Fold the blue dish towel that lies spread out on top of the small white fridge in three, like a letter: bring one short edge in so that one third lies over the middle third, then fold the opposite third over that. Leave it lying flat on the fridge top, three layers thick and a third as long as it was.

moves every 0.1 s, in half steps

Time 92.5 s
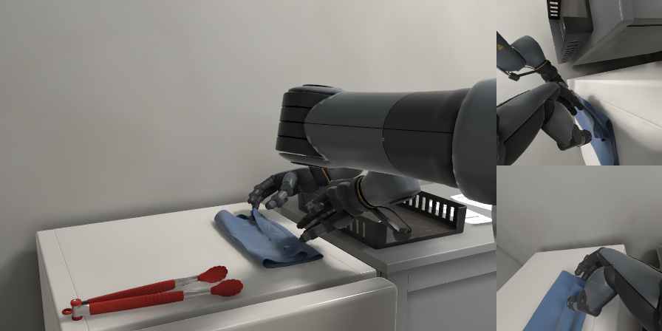C512 R506590565432547444443515581043t517517624i526577624m506576624r487540567e625532530 L527592514418557507489496401042t517483623i526424625m506424625r487460566e520526417

R510478509t500501500 L515480500e500502500
R511466510 L514464496e495486498
R508448512502500499500e510476498 L511448495501498497500t500499500e496464500
R501438513508500492500 L509436490500498491500e493442494
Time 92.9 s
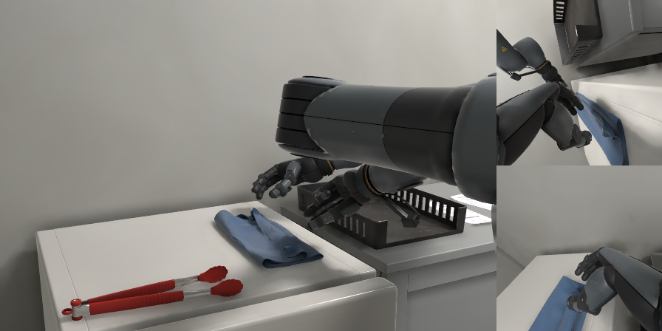C512 R508583567432547444444514581043t517517624i526577624m506576625r487540567e627528529 L530584513418557507489496401043t517483623i526424625m506424624r487460567e519522417

R495434513513498485500 L504434485499500483500e484434483
R486436513518496481500 L500440480498500475500e478438475
R483444512520496476500 L495446478498498470500e475446469
R482448513522498475500 L494448481498498470500e474456466
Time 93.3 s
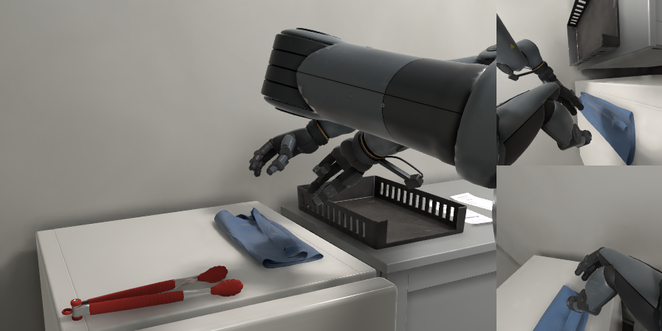C512 R506570570441562449443513582043t517517624i526577624m506576625r487540567e623515529 L531572509429570506489497401042t517482623i526424625m506424624r487460567e515509412

R482450513524498476500 L494450481498500470500e470474463
R483452510524498476500 L494452481498500470500
R483454510524498474500 L494454481498498470500
R483460510520498480500 L493462484498498475500
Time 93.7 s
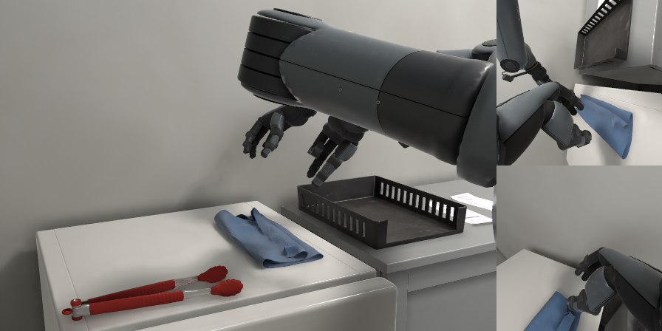C512 R503560573455580461444509583043t517517624i526577624m506576625r487540567e620515530 L530561505446584504489498401042t517482623i526424625m506424624r487460567e508505404

R486470508515500485500 L494474487498500481500
R495484504 L498486495500500489500
L499494498
L500500500
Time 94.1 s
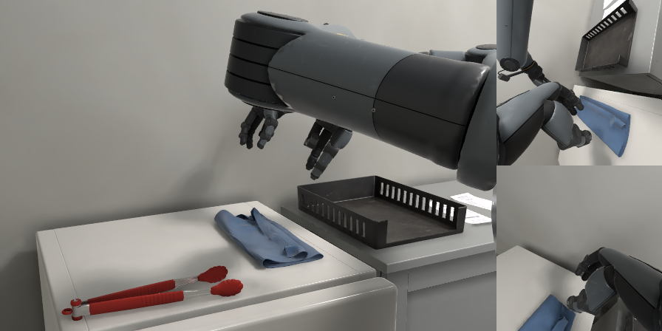C512 R502557574461586466445507583043t517517624i526577624m506576625r487540567e617517531 L530558503454589504489498401042t517482623i526424625m506424624r487460567e506506401

R500500500
R499502498502498499500t500497500i500503500m500503500 L499500498
R498510490505490496500t500491500i501508500m500509500 L495498489
R499518483507482490500t500486500i501513500m500514500 L493498479
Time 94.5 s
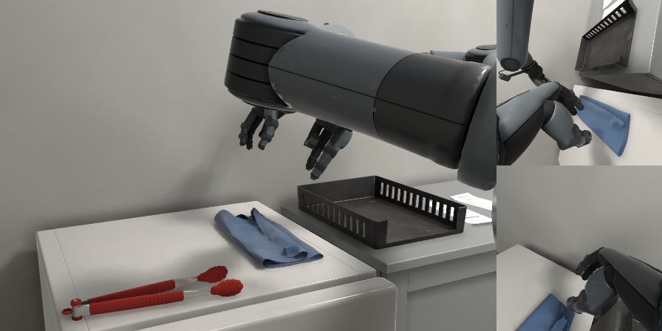C512 R502558574463587467443507582049t517514624i527580624m506580625r487540567e617517531 L529558503454589504489498401042t517482623i526424625m506424624r487460567e505506400

R500524476510478487500t500488500i501511500 L492496473
R499526474512474488500 L489496470
R500528471512474488500 L491496469
R500530471511474486500 L491496469
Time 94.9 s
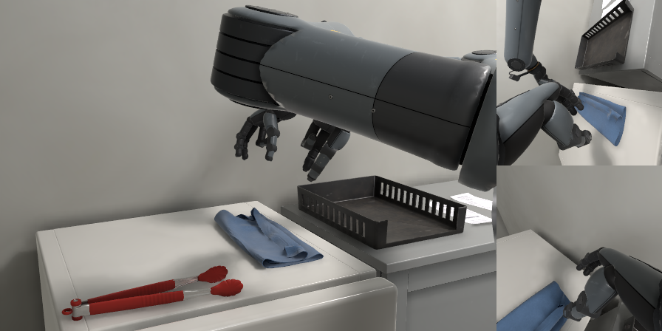C512 R502563568477592468429507571071t516503624i528591624m506591625r487540567e615520532 L527557497454589504488499401042t517482623i526424625m506424624r487460567e502505395

R500530471511474484500 L491494469
R499530474511474486500 L489494470
R499528472511472486500 L489496470
R500528471511472486500 L491496469
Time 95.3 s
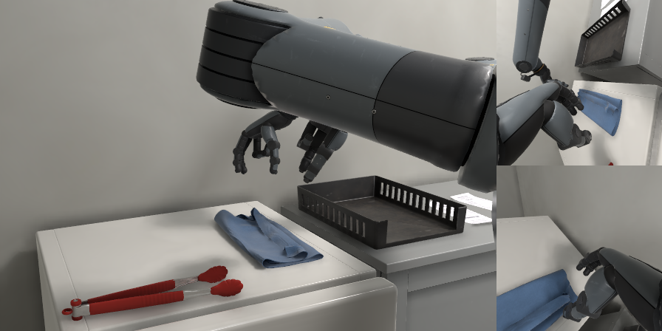C512 R502570563493596474418509556072t516502624i528591624m506591625r487540567e612523532 L525556490454589504488499401042t517482623i526424625m506424624r487460567e499504388

R500530471511474486500 L491494469
R500530471511474486500 L489494470
R500530471511474486500 L489496470
R500530471511474486500 L491496469
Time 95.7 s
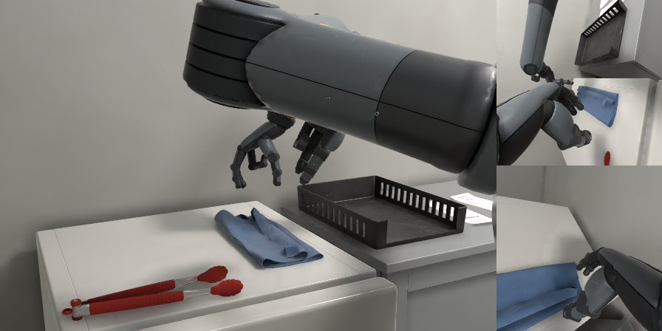C512 R503577557508598482409514540072t516502624i528591624m506591625r487540567e609526533 L523555484454589504488499401042t517482623i526424625m506424624r487460567e496503382

R500530471511474486500 L491494469
R501528473511476486500 L491494469
R502524475509478490500 L493496475
R500518480508482492500 L494498481
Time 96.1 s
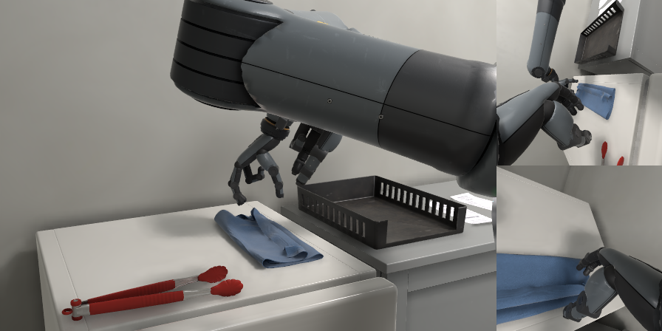C512 R504583551520598493405521524072t516502624i528591624m506591625r487540567e606529533 L521554477454589504488499401042t517482623i526424625m506424624r487460567e495503375

R500510491
R501504497501498497500 L498500496
hold
hold
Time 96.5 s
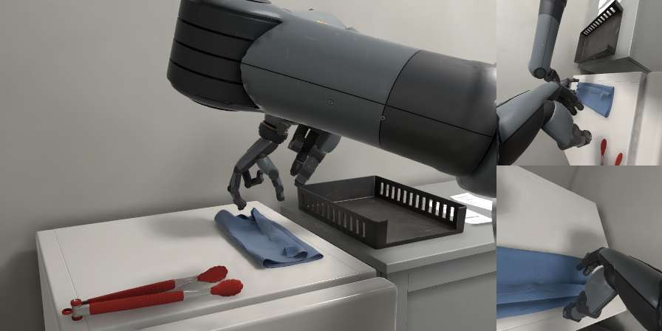C512 R504585550522597496405523520072t516502624i528591624m506591625r487540567e605530533 L520554476454589504489498401042t517482623i526424625m506424624r487460567e494503374

R506514504
R510530509
R513536510
R516532511
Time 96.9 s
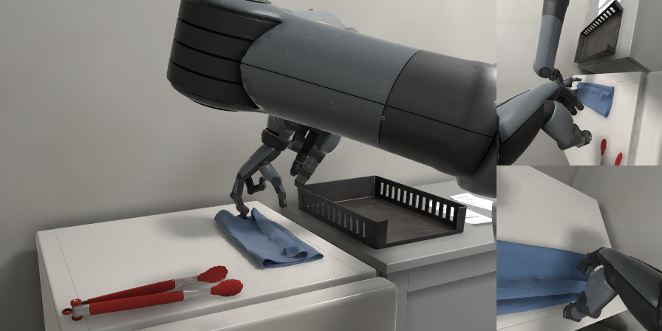C512 R505590552522597496405523520072t516502624i528591624m506591625r487540567e606531533 L520554476454589504489498401042t517482623i526424625m506424624r487460567e494503374

R520520511
R523508507
R525498507
R526494508
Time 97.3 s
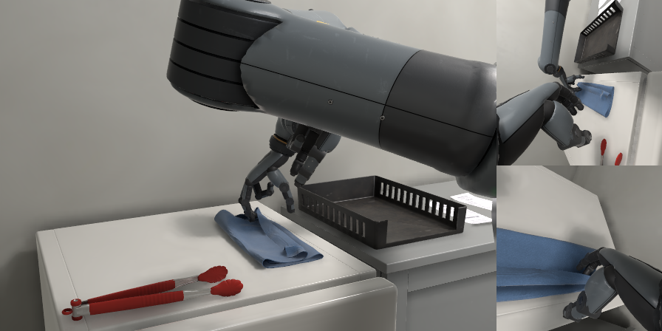C512 R510592554522597496405523521072t516502624i528591624m506591625r487540567e610529533 L520554476454589504489498401042t517482623i526424625m506424624r487460567e494503374

R524492509
R524494509
R525496511
R524498509
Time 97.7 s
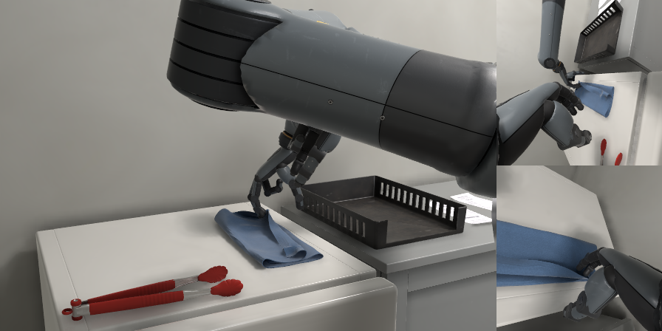C512 R516591556522597496405523521072t516502624i528591624m506591625r487540567e614525532 L520554476454589504489498401042t517482623i526424625m506424624r487460567e494503374

R513498505
R505500502
hold
hold
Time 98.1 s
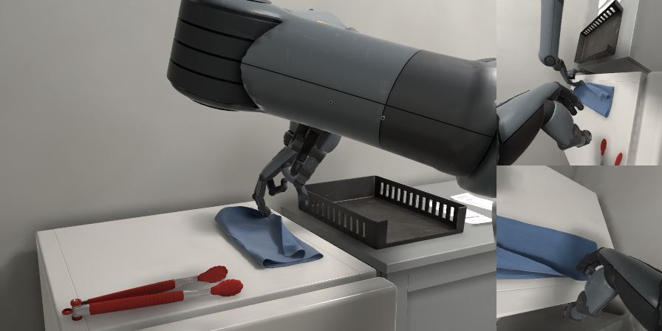C512 R517591557522597496405523520072t516502624i528591624m506591625r487540567e616523532 L520554476454589504489498401042t517482623i526424625m506424624r487460567e494503374

hold
hold
hold
R506500480
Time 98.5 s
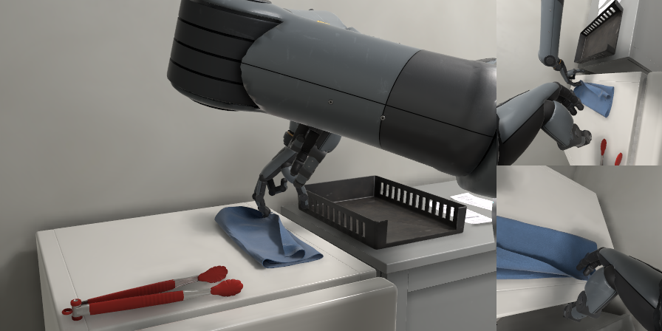C512 R517591557522597496405523521072t516502624i528591624m506591625r487540567e616523532 L520554476454589504489498401042t517482623i526424625m506424624r487460567e494503374

R513500461
R516500453
R515500454
R515500456
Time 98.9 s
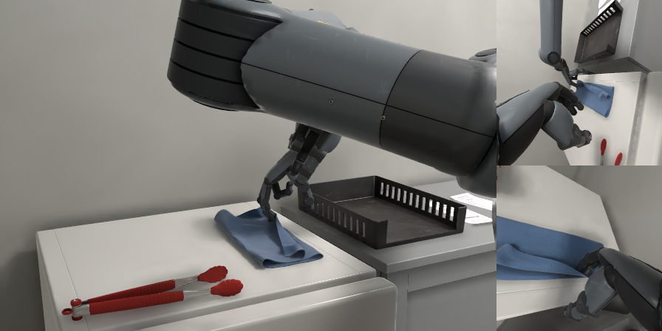C512 R520591548522597496405523521072t516502624i528591624m506591625r487540567e619518531 L520554476454589504489498401042t517482623i526424625m506424624r487460567e494503374

R514500457
R514500459
R514500459
R514500459
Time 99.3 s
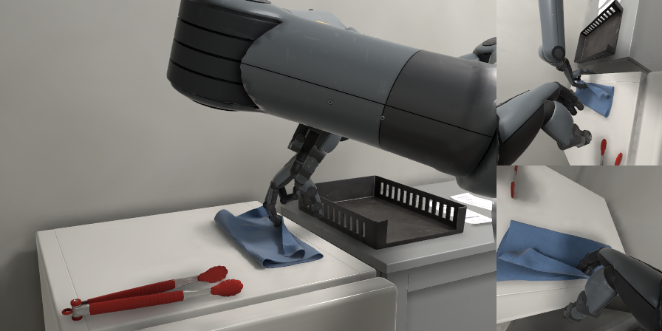C512 R523591538522597496405523521072t516502624i528591624m506591625r487540567e622512529 L520554476454589504489498401042t517482623i526424625m506424624r487460567e494503374

R515500460
R513500461
R513500461
R515500460
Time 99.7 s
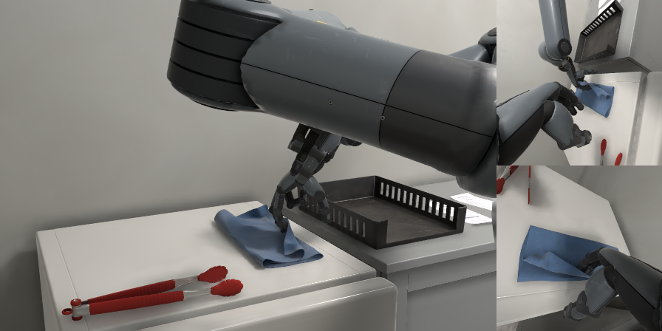C512 R526591530522597496405523521072t516502624i528591624m506591625r487540567e624507527 L520554476454589504489498401042t517482623i526424625m506424624r487460567e494503374

R513500461
R514500463
R513500466
R508500479
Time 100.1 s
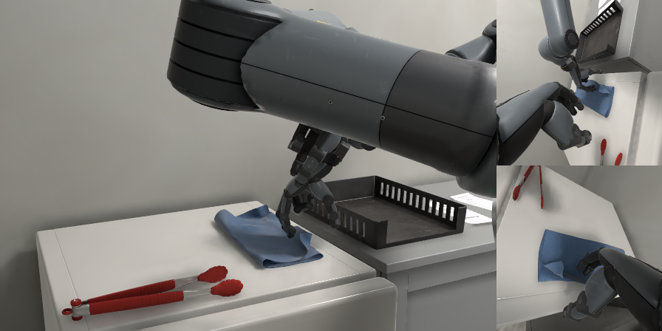C512 R529591522522597496405523521072t516502624i528591624m506591625r487540567e625503525 L520554476454589504489498401042t517482623i526424625m506424624r487460567e494503374

R501500493
hold
hold
hold
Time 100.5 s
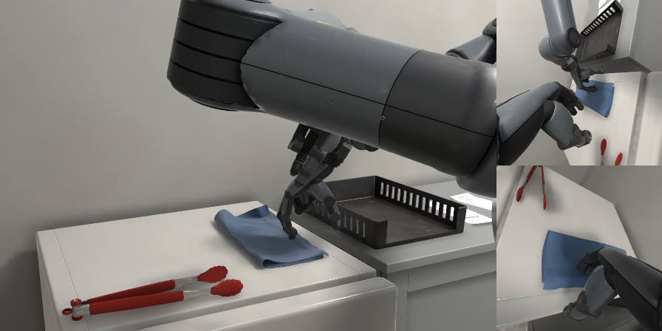C512 R529592521522597496405523521072t516502624i528591624m506591625r487540567e625502525 L520554476454589504489498401042t517482623i526424625m506424624r487460567e494503374

R488478512
R474458525
R460458542500498500500
R451470557
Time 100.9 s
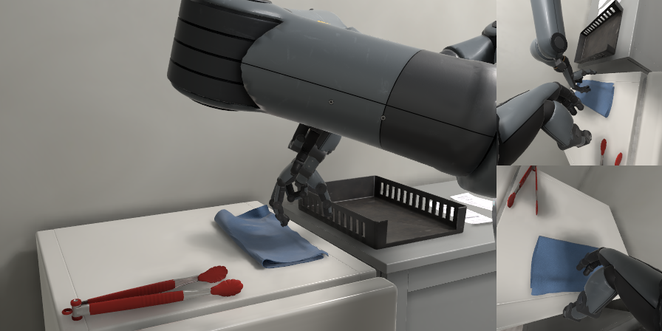C512 R524585526522597496405523520072t516502624i528591624m506591625r487540567e624506527 L520554476454589504489498401042t517482623i526424625m506424624r487460567e494503374

R448484565500496500500e470570526
R447494567500496500500e460568522 Le499506503
R445500568500496500500
R445504568500496500500
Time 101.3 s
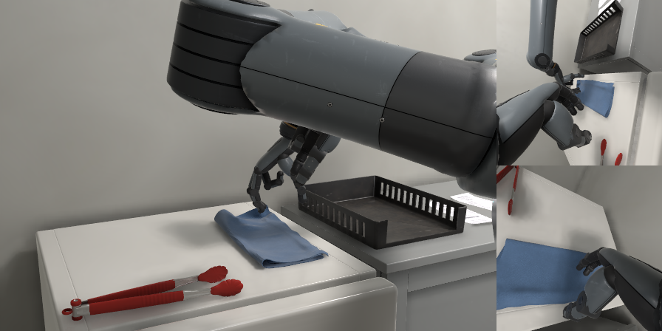C512 R513583541523597496404523517072t516502624i528591624m506591625r487540567e615521532 L520554476454589504489498401042t517482623i526424625m506424624r487460567e494503374

R447506567503496501500
R449504567503496501500
R457502556501496502500
R469502542
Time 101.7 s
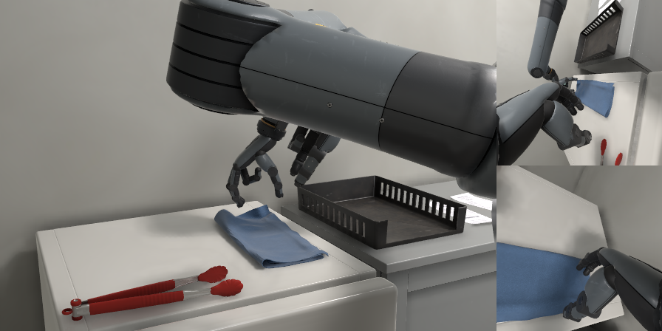C512 R502584555523597496404523514072t516502624i528591624m506591625r487540567e602532533 L520554476454589504489498401042t517482623i526424625m506424624r487460567e494503374

R482500523
hold
hold
R502500499502500499500
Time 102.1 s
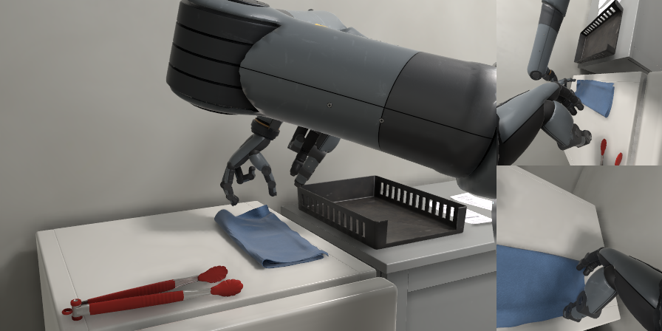C512 R500584558522597497404522514072t516502624i528591624m506591625r487540567e599533533 L520554476454589504489498401042t517482623i526424625m506424624r487460567e494503374

hold
R500500500500498500500
R498502501500490504500
R499506503500482509500
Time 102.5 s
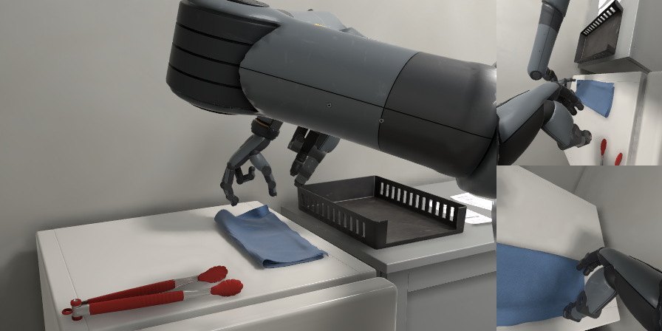C512 R500584558522598498403522511072t516502624i528591624m506591625r487540567e599533533 L520554476454589504489498401042t517482623i526424625m506424624r487460567e494503374

R499508503499478512500
R497508503497476512500
R496510502499474512500
R496510502499474512500
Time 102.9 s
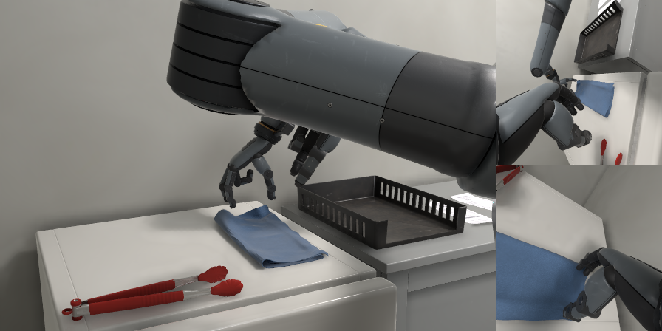C512 R499586558513599500401513493072t516502624i528591624m506591625r487540567e600535532 L520554476454589504489498401042t517482623i526424625m506424624r487460567e494503374

R497510503499474512500
R497510503498474514500
R497512503499476512500
R497512508498478510500
